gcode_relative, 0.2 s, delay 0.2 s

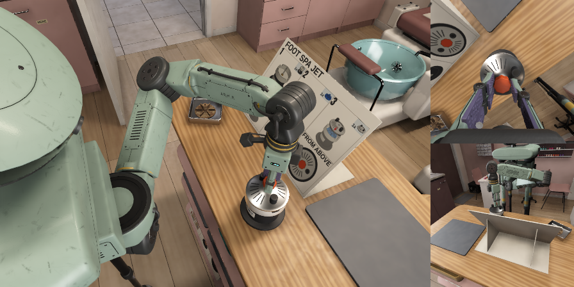R 572 -7 157, 0 0 -100, -66 -75 0, 32. Base. Camera 294 -310 752, 25 60 -76, 92 -39 0

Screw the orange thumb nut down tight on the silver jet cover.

G91 G1 X-0.4 Y-0.3 Z-0.1 A0.0 B0.0 C-25.4 S22.8
